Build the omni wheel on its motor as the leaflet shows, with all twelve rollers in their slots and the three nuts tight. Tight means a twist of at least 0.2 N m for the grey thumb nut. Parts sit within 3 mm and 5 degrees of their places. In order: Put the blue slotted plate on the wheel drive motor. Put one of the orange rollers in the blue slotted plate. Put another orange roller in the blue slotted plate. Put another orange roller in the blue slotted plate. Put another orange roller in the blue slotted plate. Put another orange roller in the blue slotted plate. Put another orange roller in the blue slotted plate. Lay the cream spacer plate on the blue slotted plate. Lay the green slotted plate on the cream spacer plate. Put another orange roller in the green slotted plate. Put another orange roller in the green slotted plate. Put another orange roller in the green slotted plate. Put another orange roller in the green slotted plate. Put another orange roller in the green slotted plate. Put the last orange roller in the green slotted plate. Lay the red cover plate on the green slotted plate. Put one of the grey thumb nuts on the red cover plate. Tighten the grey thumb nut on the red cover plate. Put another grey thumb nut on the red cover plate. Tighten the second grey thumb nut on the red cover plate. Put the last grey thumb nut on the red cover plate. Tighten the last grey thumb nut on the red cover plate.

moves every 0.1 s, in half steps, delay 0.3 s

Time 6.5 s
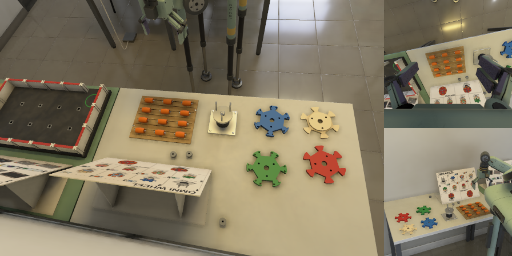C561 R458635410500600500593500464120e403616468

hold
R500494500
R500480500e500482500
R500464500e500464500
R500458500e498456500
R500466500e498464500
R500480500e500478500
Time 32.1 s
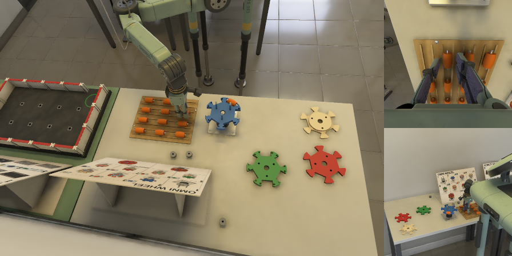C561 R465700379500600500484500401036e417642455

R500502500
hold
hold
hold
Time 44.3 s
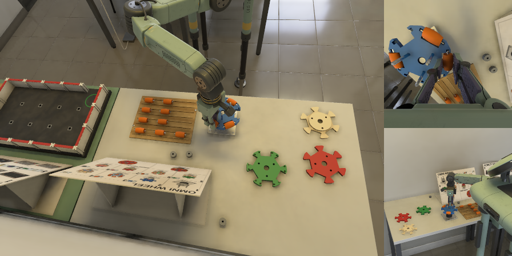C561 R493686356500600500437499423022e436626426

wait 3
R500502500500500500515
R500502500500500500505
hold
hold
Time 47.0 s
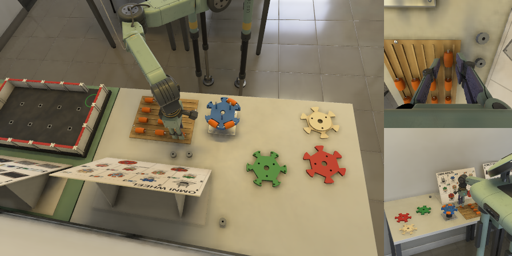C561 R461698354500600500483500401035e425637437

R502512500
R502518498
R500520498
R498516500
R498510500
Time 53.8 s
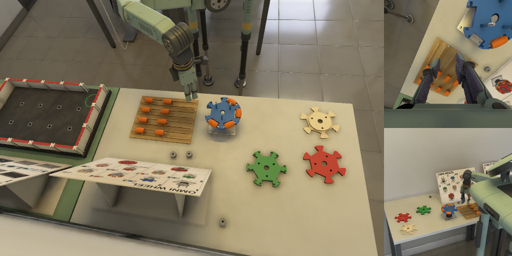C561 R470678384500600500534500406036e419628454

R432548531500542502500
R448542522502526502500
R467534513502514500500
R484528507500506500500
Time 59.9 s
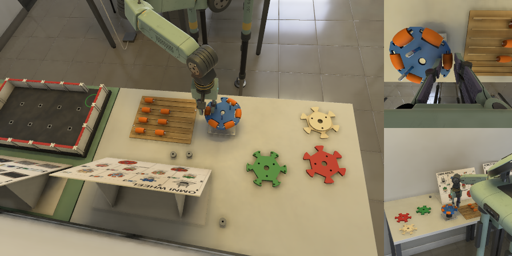C561 R489686370500600500401500516028e430619438

R450486516500548500508e474514537
R423504525500574500500
R404520529500590500500
R392530528500596500500
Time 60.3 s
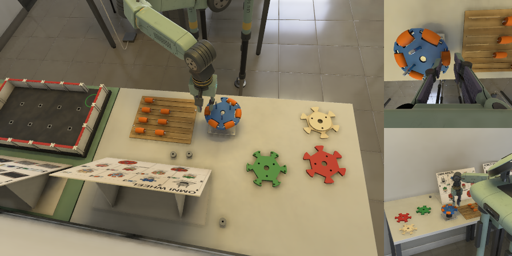C561 R487681370500600500403500524028e429619440

R392534526500596500500
R399534526500594500500
R413532525500592500500
R424532521500590500500
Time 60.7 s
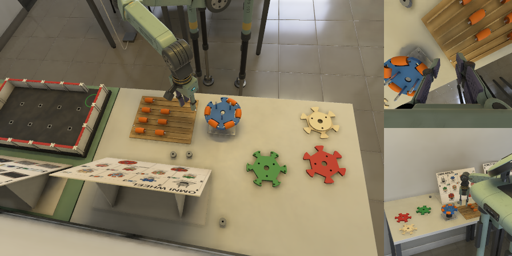C561 R469684376500600500432500573036e423619453

R439530518500576500500
R456530513500552500500
R476526507500526502500
R491524502
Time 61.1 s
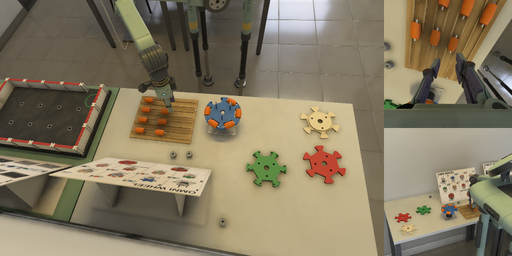C561 R450691380501600500491500600036e419618465

R498516500
R502508500
R500502500
hold
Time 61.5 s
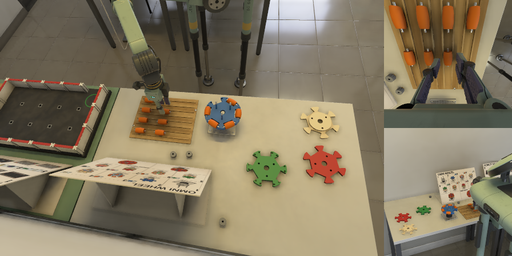C561 R444697382500600500517500599036e419619468

hold
R502508500e497512497
R502518500
R500522500
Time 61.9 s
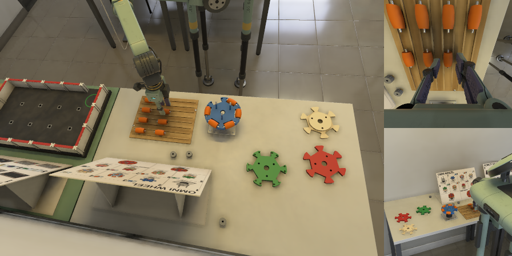C561 R444698382500600500516501599036e418619468

R498518500
R498512500
R498506500500500500465
R498502500
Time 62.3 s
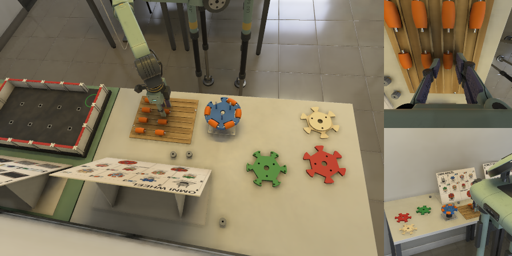C561 R444701382500600500516500599036e418621467

hold
hold
hold
hold
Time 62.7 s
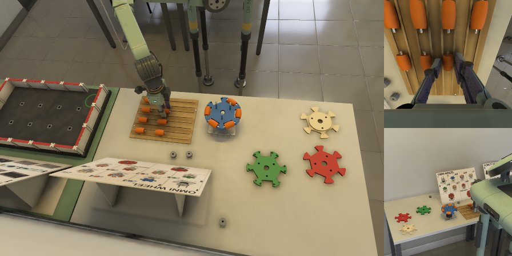C561 R444702382500600500516500599028e418622467

hold
hold
R500498500
R502490500
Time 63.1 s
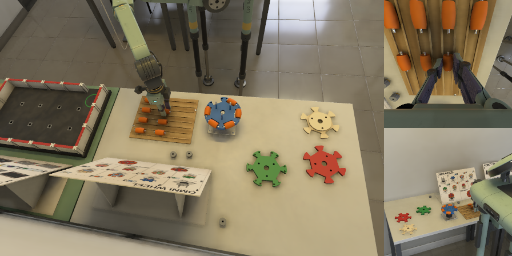C561 R443702382500600500516500599023e418622467

R508478500
R529466500500494500500
R555454499502488498500e507486485
R584444497502478500500e506500471
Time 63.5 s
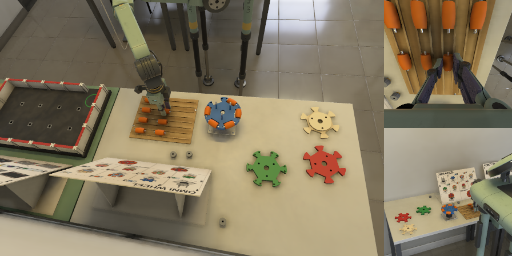C561 R444701382500600499516501599022e418622467

R607440496500472500500e511498459
R620440495500468500500e517490448
R619442497502470498500e517502438
R621444497500468498500e523506429
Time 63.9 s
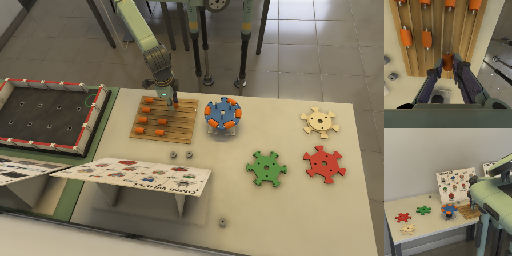C561 R457691382500600500505500600022e419620465

R619452497500468498500e529494431
R607468498500470500500e534486434
R590486499500472500500
R560512498500480498500
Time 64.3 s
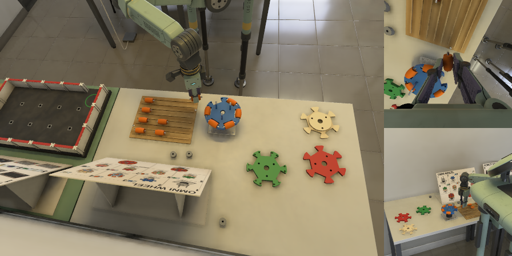C561 R481679381500600500483500599022e423619453

R535532497500490498500
R515534497500496498500
R502524498
R500512502
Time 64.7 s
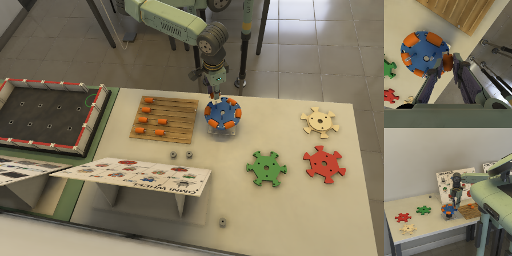C561 R498678381500600500466500594022e429617441

hold
hold
hold
R498502500
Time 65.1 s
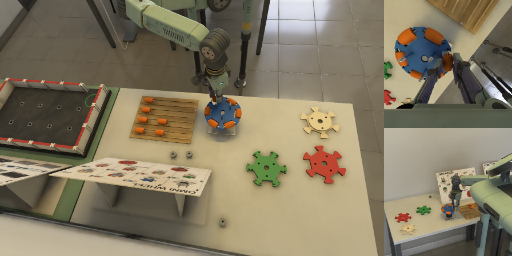C561 R499683381500600500466500594022e429620439

R496504499
R494506499500498500500
R496508499
R500512500
R502512502
R502510502
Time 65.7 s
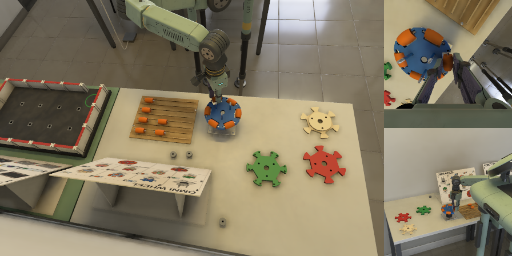C561 R498683381500600500465500594022e429620439

R500506500
hold
hold
hold
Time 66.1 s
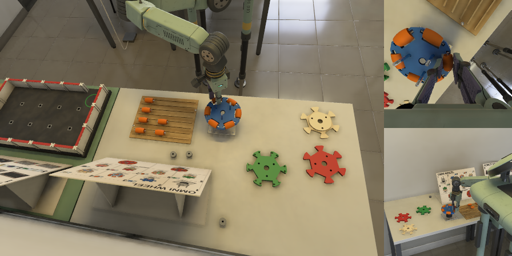C561 R498686381500600500465500594022e429621439

R500500500500500500514
R500500500500500500505
hold
hold
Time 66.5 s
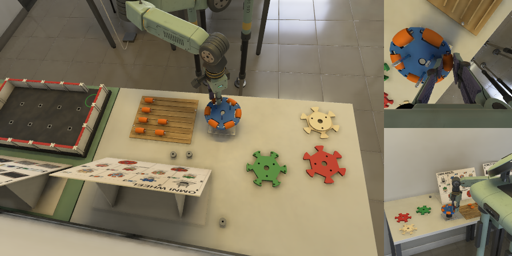C561 R498686381500600500465500594022e429621439

R500496500
R500484500
R502466500
R512444501
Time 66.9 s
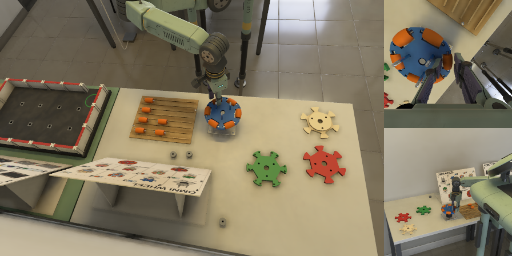C561 R498686381500600500465500594028e429621439

R531434496500498500500
R564446489500496500500e539484453
R594470481500496500500e553512421
R618496476500494500500e571518405
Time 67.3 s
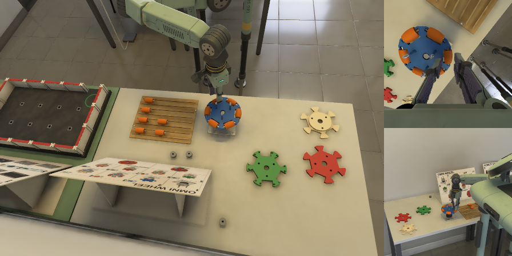C561 R500678381500600500465500594028e430618439

R628514474500494500540e585510406
R627526478500492500540e589502417
R620532483500492500540e589508427
R621536479498494500540e595514430
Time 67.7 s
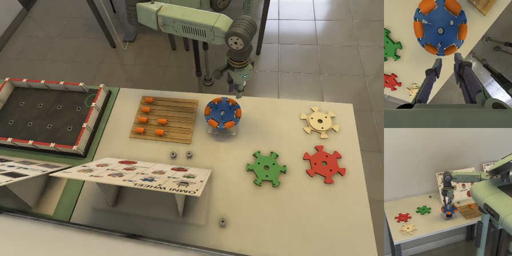C561 R520673377500600500461500592028e440618426

R622538475498494500540
R622540473498492498540
R623542471498492498534
R618542474498494498500
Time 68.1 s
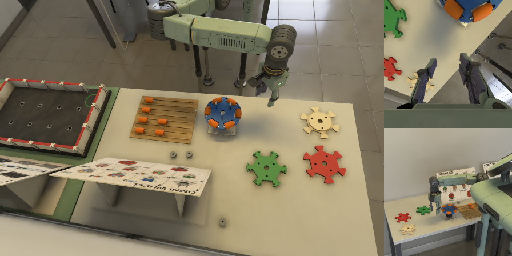C561 R545679373499600501457499590056e460619409

R618544476498494500500
R612546475498492500500
R601544474
R589536478498494498500
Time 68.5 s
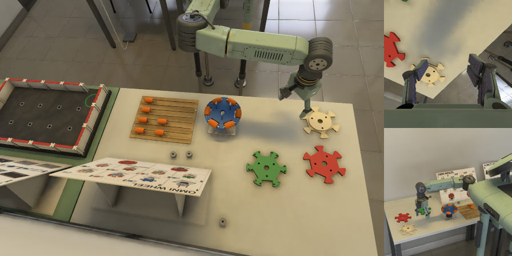C561 R570688367500600501452499588091e482624399

R576530481
R550528486
R526526491
R511524496
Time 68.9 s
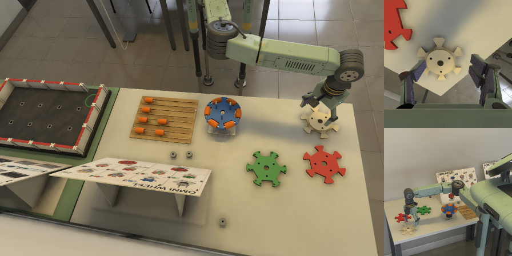C561 R590695363500600501448499586094e504630395

R504520499498498500500
hold
hold
hold
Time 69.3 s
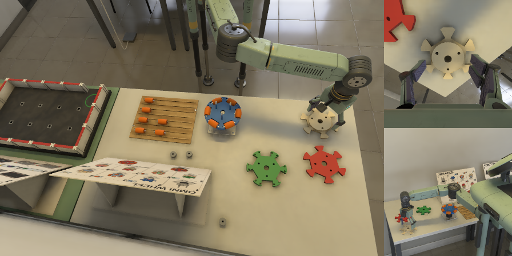C561 R596701362500600501448499586094e512633395

hold
R498510498
R498518498
R498522500500502500500
R500518502
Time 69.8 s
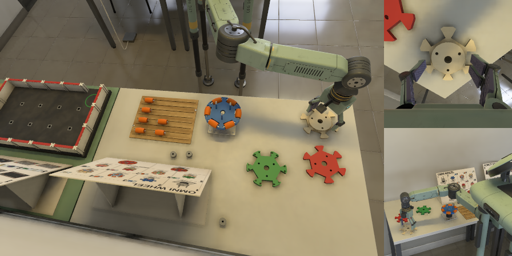C561 R596701362500600500447500585094e512634394

R498512502
R498506500
hold
R500502500500500500460
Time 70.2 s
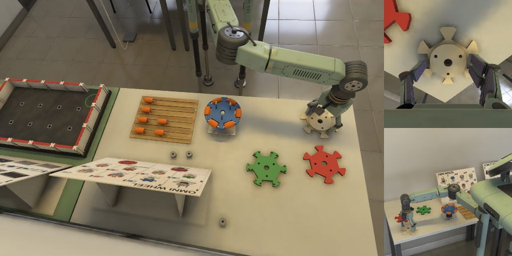C561 R596706362500600500448500585094e512636394

R500500500500500500460
R500500500500500500460
R500500500500500500460
R500500500500500500460
R500500500500500500490
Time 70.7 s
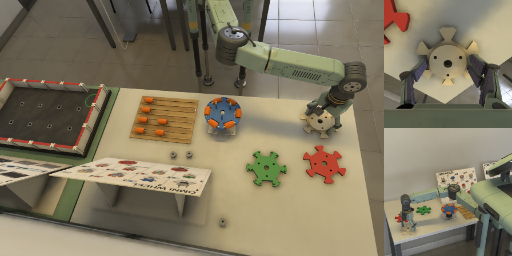C561 R595706362500600500448500585091e512636394

R500500500500500500490
R500500500500500500490
R500498500
R498486500
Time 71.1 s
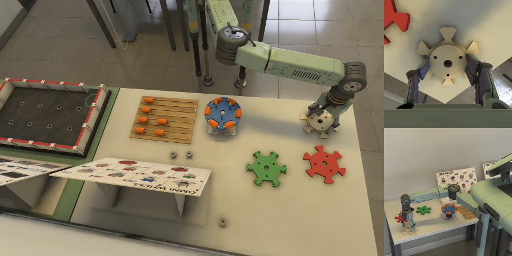C561 R595706362500600500448500585078e512636394

R494470501
R477444503
R454426507500502500500
R423420506500504500500e421458508
